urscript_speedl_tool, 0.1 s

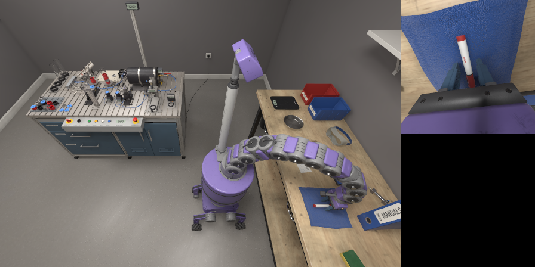R 733 1066 312, -1 100 0, 1 0 100, 40. Base. Camera 1094, 1 79 61, 100 -1 0

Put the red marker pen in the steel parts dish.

speedl(in_tool([0.000, 0.000, 0.019, 0.00, 0.00, 0.00]), a=5)
rq_move(148)
set_base([0.000, 0.000, 0.00])
